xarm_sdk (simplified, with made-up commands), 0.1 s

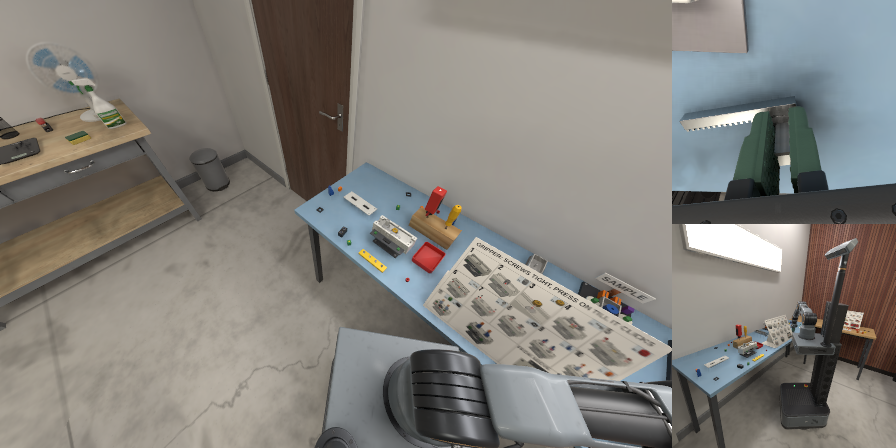R 81 -584 851, 0 0 -100, -39 -92 0, 12. Base. Camera 15 178 1617, 63 10 -77, 16 -99 0
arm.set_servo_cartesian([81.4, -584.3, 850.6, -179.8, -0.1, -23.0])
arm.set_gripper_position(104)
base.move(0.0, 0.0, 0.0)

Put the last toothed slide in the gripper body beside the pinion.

arm.set_servo_cartesian([81.4, -585.1, 894.4, -179.9, -0.2, -23.0])
arm.set_gripper_position(0)
